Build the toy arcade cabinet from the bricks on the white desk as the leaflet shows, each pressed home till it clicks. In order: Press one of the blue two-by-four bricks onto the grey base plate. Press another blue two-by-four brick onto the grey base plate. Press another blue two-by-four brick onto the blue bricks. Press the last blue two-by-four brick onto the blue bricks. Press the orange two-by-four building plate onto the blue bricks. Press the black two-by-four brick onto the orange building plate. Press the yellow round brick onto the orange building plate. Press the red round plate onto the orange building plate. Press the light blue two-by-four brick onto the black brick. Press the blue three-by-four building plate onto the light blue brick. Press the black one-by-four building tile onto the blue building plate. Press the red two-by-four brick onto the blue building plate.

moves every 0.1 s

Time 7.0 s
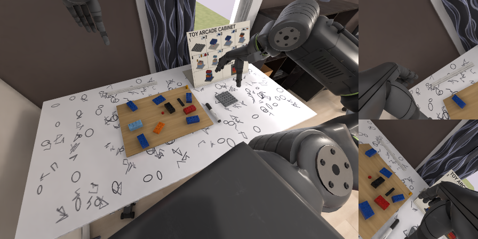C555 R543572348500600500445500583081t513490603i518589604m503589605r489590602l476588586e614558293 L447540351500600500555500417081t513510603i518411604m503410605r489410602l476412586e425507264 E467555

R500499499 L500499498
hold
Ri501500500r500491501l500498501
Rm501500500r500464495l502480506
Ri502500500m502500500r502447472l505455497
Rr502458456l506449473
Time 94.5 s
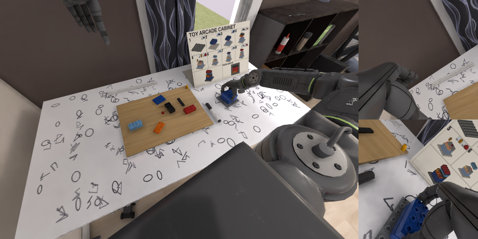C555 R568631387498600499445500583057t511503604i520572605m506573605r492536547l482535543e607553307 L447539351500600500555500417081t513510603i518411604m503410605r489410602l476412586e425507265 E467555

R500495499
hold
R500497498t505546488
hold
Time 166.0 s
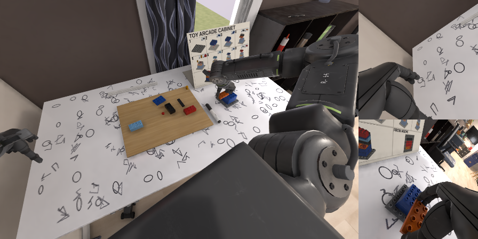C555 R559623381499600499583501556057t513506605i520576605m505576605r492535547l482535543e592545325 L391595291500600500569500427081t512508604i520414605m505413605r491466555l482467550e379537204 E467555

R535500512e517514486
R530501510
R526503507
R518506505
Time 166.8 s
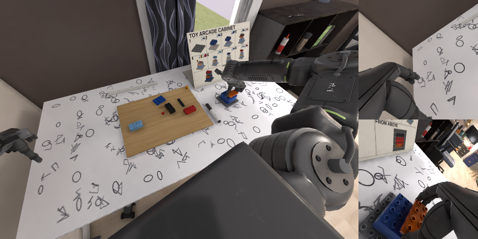C555 R573627387500600499583501556057t513506605i520576605m505576605r492535547l482535543e597550320 L391595291500600500569500427081t512508604i520414605m505413605r491466555l482467550e379537204 E467555

hold
R500500499
hold
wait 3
R499498498
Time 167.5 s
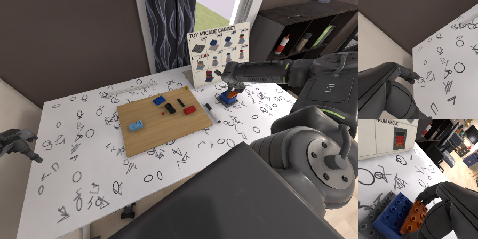C555 R573628387500600499583501555057t513506605i520576605m505576605r492535547l482535543e597551321 L391595291500600500569500427081t512508604i520414605m505413605r491466555l482467550e379537204 E467555

hold
hold
hold
R500501500500500499500
R499502501499499498500
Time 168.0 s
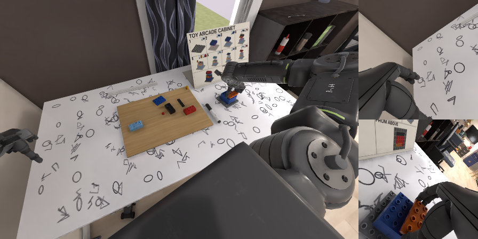C555 R573628387500600499583500555057t513506605i520576605m505576605r492535547l482535543e597551321 L391595291500600500569500427081t512508604i520414605m505413605r491466555l482467550e379537204 E467555

R499503501
R499503500e497502503
hold
hold
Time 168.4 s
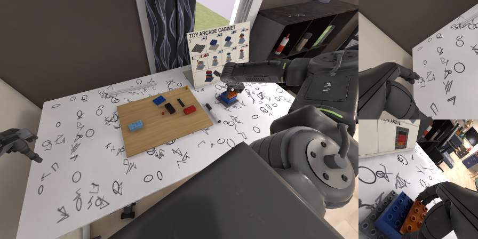C555 R573629387501600498583500556057t513506605i520576605m505576605r492535547l482535543e596550322 L391595291500600500569500427081t512508604i520414605m505413605r491466555l482467550e379537204 E467555

hold
hold
hold
R501500499
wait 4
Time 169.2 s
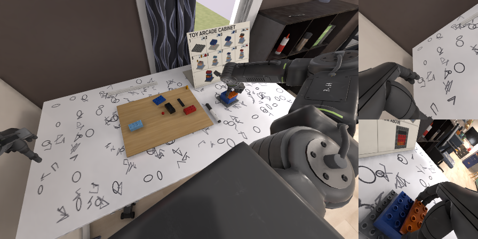C555 R573629387501600498583500556057t513506605i520576605m505576605r492535547l482535543e596551322 L391595291500600500569500427081t512508604i520414605m505413605r491466555l482467550e379537204 E467555

R500499498t501532493m500484497r500501499
R500500499
R500501499
R500503499
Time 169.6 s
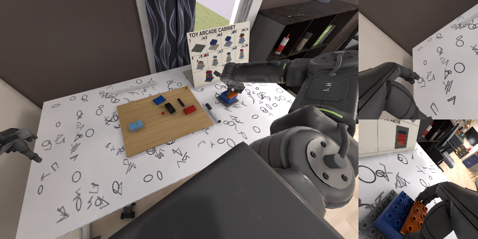C555 R573629387501600499583500556057t511506604i520575605m505576605r492536547l482535543e596551322 L391595291500600500569500427081t512508604i520414605m505413605r491466555l482467550e379537204 E467555

R500503499
R500503499
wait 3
R500501499
Rt503532494
R500500499
hold
hold
Rt503525497i499487500m500488499
Rt501508500i500496500m500496500
Rt500499500i500501500m500501500
